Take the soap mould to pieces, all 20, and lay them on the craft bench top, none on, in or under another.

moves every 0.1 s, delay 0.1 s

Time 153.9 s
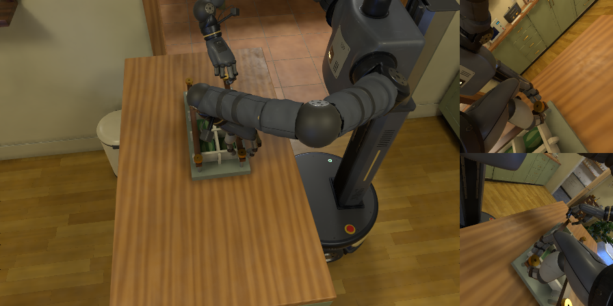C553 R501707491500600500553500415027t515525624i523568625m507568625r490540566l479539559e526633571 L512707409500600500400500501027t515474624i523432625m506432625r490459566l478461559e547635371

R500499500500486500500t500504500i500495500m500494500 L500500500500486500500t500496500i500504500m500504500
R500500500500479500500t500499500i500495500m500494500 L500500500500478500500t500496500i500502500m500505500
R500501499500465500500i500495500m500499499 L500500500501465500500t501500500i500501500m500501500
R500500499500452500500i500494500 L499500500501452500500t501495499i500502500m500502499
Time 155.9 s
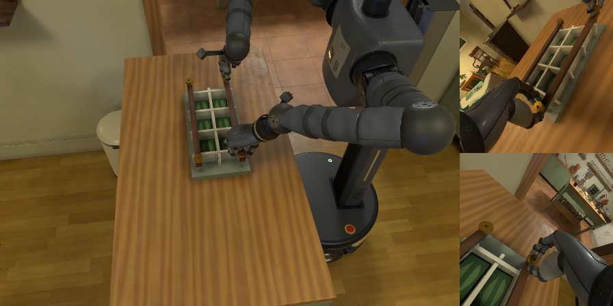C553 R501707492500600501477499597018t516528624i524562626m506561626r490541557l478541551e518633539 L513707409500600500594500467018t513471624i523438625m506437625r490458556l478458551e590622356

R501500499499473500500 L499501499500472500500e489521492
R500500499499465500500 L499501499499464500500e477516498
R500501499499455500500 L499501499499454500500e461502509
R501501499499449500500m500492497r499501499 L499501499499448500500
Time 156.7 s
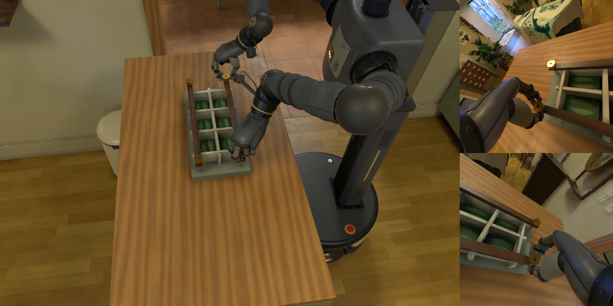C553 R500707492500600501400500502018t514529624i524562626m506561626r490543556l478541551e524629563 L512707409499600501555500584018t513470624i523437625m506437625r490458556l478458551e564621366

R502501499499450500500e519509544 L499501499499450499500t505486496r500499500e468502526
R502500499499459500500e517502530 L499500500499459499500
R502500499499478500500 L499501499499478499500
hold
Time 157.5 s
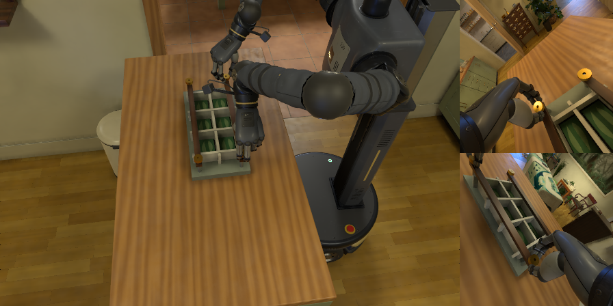C553 R500707491499600500420500439018t514528624i524562626m506561626r490543556l478541551e532632582 L512707409499600500492500600018t513470624i523437625m506437625r490457556l478458551e551622377

R502500499500528499500t500498500i500502500m500502500e491491480 L499501500500527499500t499502500i500499500m500498500
R501500500500541499500t501497500i499503500m500502500 L499500500500540499500t499503500i500497500m500497500
R501500500500550500500t501496500i499504500m500503500 L500500499500550500500t500504500i500496500m500497500
R501500500500554500500t501495500i500508500m500508499r500499504l500499503e484488447 L501500499500554500500t500505500i500495500m500495500r500502503l501502502e539515462
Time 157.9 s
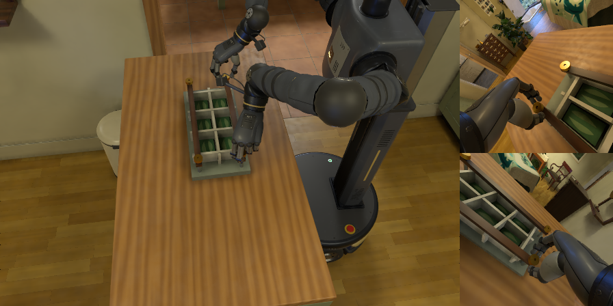C553 R500707491501600500403501476023t514526624i524564626m506564626r490543556l478541551e529630573 L512707409500600501532499595023t514473624i523435625m506434625r490457556l478458551e556621372

R501499499500555501500t501497500i500506500m500507499r500499503 L501500500499554500500t501504500i500496500r500503504l500501503
R500500499501554501500r500498507l501498506 L501500500500553500500t501502500i500497500r500502507l501502505
R500501500500552500500m501501500r500499504l501499504 L500500500500551500500t501500500l500501504e552528467
R500500500500547500500l501500502 L500500500500547501500r500500504e545522478
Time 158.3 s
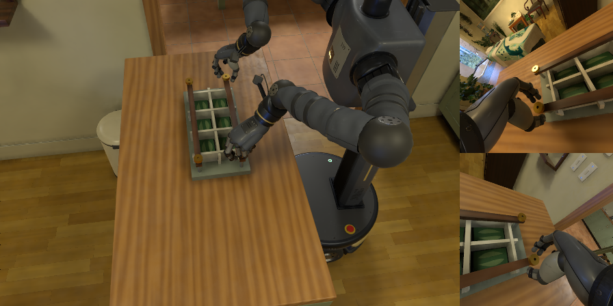C553 R501707491500600500422500562034t515522624i524571626m506571625r490541561l478539555e522627551 L512707409501600500595499533033t514478624i523430625m506429625r490460562l478460555e575630355

R501500501500542500500t500501500r500500502l500500502 L500500500500542500500l500500502
R501500501500539499500i500499500e496506480 L500500500500538500500r500500502
R500500500500536499500r500500502l501499502 L499500499500536500500l500500502
R499501499500534500500r500500502l501500502 L499500498500535500500
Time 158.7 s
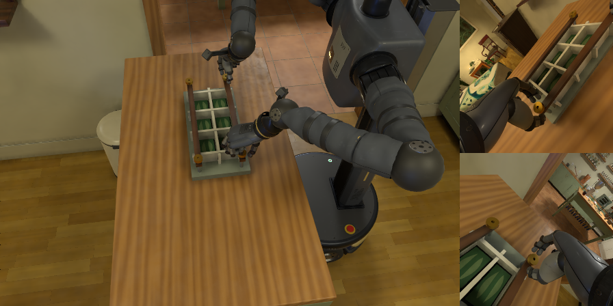C553 R501707491500600500475500597033t515523624i524571626m507571625r490541564l478539558e520630540 L512707410500600500595499470033t514477624i523429625m506429625r490460565l478460558e591639348

R499501500500533500500 L500500499500534500500l501500501
R500500501500533500500 L500500500500534500500l501501501
R500500501500534500500 L500499500500534500500
R500500501500535500500 L500500500500535500500
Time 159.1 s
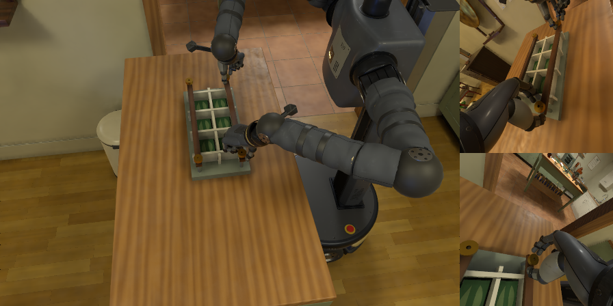C553 R501707491500600500527500596033t515523624i524571626m507571625r490541566l479539560e518634536 L512707409500600499568499427033t514477624i523429625m506429625r490460566l479461560e591642347

R500500500500538500500e498506503 L500500500500540500500
R500500500500543500500 L501500501501544500500
R500500500499547500500 L501500501501548500500
R500501501499551500500 L500500501500552500500
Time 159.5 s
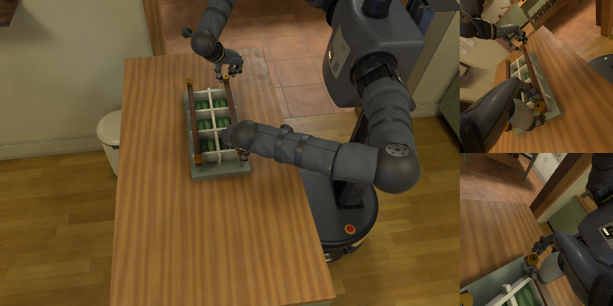C553 R501707491499600501578500562033t515523624i524571626m507571625r490541566l479539560e517637538 L512707409500600500512500401033t514477624i523429625m506429625r490460566l479461560e582642349

R499501501500553500500e502501528 L499500501500554500500
R499500501500554500500 L500500501500554500500
R500499501499554500500 L501500500500554500500
R501499501499553500500e513491544 L501500500499554500500
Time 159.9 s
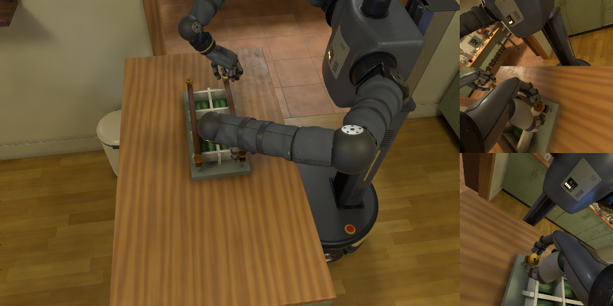C553 R501707491500600501599500485033t515523624i524571626m507571625r490541566l479539560e517638549 L512707409500600501435500424033t514477624i523429625m506429625r490460566l479461560e563639358

R501499501499553501500 L500500501499554500500
R500500501499554501500 L500500500499554500500e474487529
R500500500499542500500 L500500499499542500500
R501499500499519500500 L500499499499520500500
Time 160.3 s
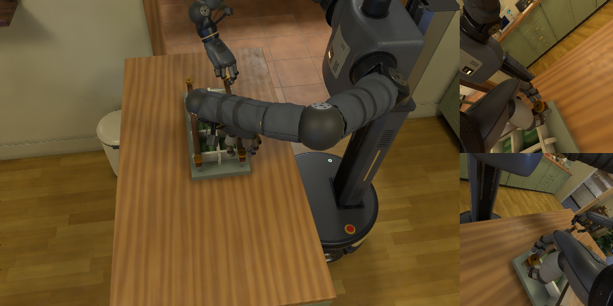C553 R500707491501600501558500418033t515523624i524570626m507571625r490541566l479539560e524633568 L512707410500600501400500494033t514477624i523429625m506429625r490460566l479461560e549636370

hold
R500500498500500501500
hold
hold
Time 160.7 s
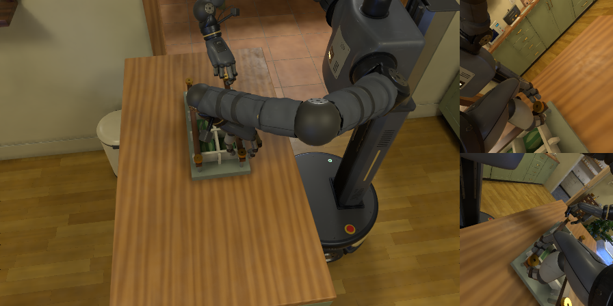C553 R501707491500600500550500413033t515523624i524570626m507571625r490541566l479539560e526631571 L512707409501600500400500504033t514477624i523429625m506429625r490460566l479461560e547634372

hold
hold
R501500500
R501500501 L500500500
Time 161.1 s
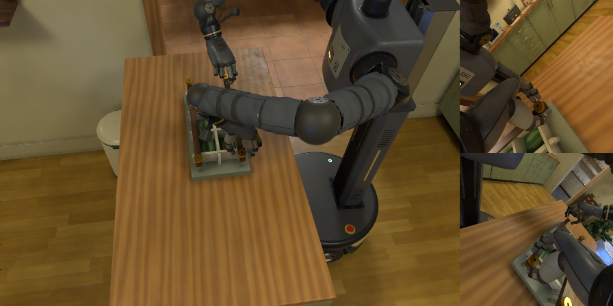C553 R501707491500600500550500414033t515523624i524570626m507571625r490541566l479539560e527631571 L512707409500600500400500504033t514477624i523429625m506429625r490460566l479461560e547634372

hold
hold
hold
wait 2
Le501508495
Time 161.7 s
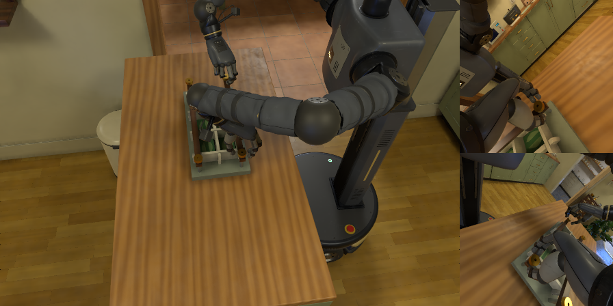C553 R501707491500600500550500414033t515523624i524570626m507571625r490541566l479539560e527631571 L512707409500600500400500504033t514477624i523429625m506429625r490460566l479461560e547634372

Ri500498500m500499500 Lt501499500i500501500e501514492
R500499500500499500500t500505500i500494500m500495500 L500500500500499500500t501495500i500505500m501504500
R500500500500498500500i500494500 L500500500500498500500
R500500500500496500500i500493500m500495500 L501500500500496500500t500495500i500505500m500505500e502496500
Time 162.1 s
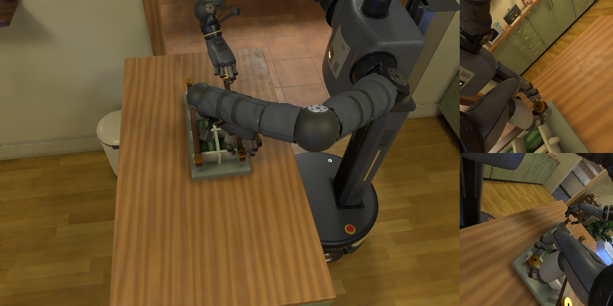C553 R501707491500600500551500414030t515524624i524568626m507570625r490541566l479539560e527631571 L512707409500600500400500503030t515476624i523431625m506430625r490460566l479461560e547638370

R500500500500494500500t500504500i500493500m500495500 L500500500500494500500t500496500i500505500m500505500e502493501
R500500499500489500500t500504500i500493499m500495500 L500499500500489501500t500496500i500505500m500505500e503492501
R500500500500482500500t500499500i500499499m500495500 L500499500500482500500t500496500i500501500m500500501
R500500500500470500500t500505499i499496499m500499499 L499500500500470500500t500497499i500502499m500501499
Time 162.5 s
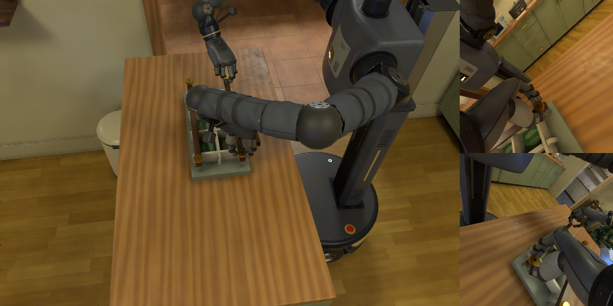C553 R501707491500600500560500420020t515528625i524562626m507564626r490541566l479539560e525633569 L512707409500600500400500492021t515471625i524436626m507435626r490460566l479461560e548635370

R499500500500457500500t500510497i499494498m499497498r500500498l500500498e484510467 L499501501500457500500t501492497i499504498m500504498r500500498l500499498
R499501500501449500500t500513497i499492498m499496498r500500497 L500501500500449500500t502488496i499508498m499507497r500500497l501500497
R500501500501446500500t500512497m500495498l501500497 L500500500501446501500l501500497
R500500500500445500500t500512497i498491498m500495498r500500497 L500500500501446501500r500500497l501500497
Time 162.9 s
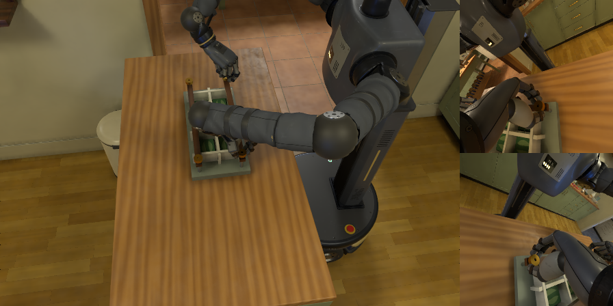C553 R501707492500600500595500468019t516529624i524562626m506563625r490541564l479539558e519637557 L512707409500600499423500437019t515470624i524436625m506436625r490460564l479461558e556637363

R501500500500445500500r500500497l501501497e495500463 L500500501500446500500t501488497m500504498r500500497
R501501499501446500500i498492497 L500500501500446500500l500500498
R501501499501446500500r500500497l500500498 L500500501500446501500r500500497l500500498
R501500499500450500500t499513496l500500498 L499500501500450501500
